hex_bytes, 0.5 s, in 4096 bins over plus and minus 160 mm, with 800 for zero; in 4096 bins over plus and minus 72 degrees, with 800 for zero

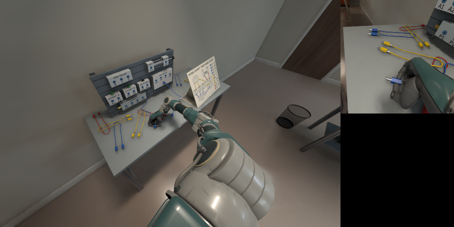R -113 692 482, -3 90 -44, -100 0 8, 2, tips 19 33 106, 19 57 106, 6 44 68, -10 40 60, -21 40 55. Base. Head -50 48. Camera 1448, 0 74 67, 100 0 0

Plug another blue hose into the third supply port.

9037FC606800800800FFF7F97C78187F883E8288018017DD7FB8107DB7F981D7D2800800800800800
